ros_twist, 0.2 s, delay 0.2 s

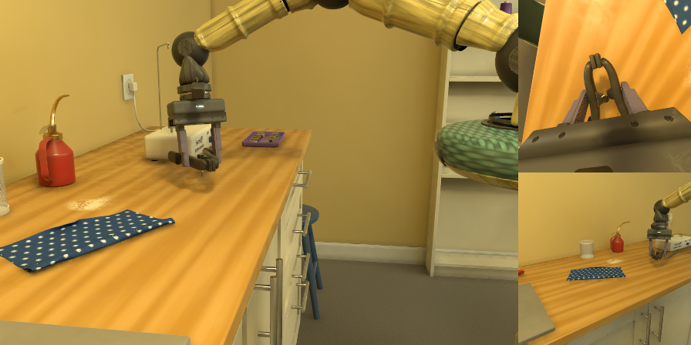R 644 -112 66, -12 17 -98, 82 57 0, 57. Camera 356 918 293, 16 -96 -23, -99 -16 0

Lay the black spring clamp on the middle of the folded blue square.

twist: {linear: {x: 0.018, y: 0.050, z: -0.002}, angular: {x: 0.00, y: 0.00, z: -0.13}}
gripper: {position: 0.047}
